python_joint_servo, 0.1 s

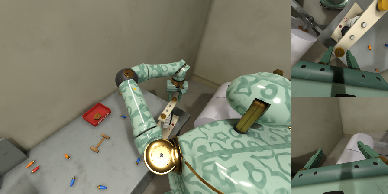R joints 26 4 13 144 148 107 144, 520 -342 1007, 92 -20 -34, -21 -98 2, 110. L joints 125 22 -106 99 -99 96 -148, 491 72 977, 0 0 -100, 19 98 0, 43. Torso joints 240. Base. Camera -115 312 1594, 72 -8 -69, -11 -99 1
right.servo_j([0.455, 0.067, 0.232, 2.509, 2.574, 1.864, 2.522])
right.gripper.move(0.110)
left.servo_j([2.177, 0.390, -1.852, 1.724, -1.734, 1.681, -2.586])
left.gripper.move(0.043)
torso.move(0.240)
base.move(0.000, 0.000, 0.000)

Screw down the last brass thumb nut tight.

left.servo_j([2.171, 0.391, -1.848, 1.721, -1.739, 1.685, -2.466])
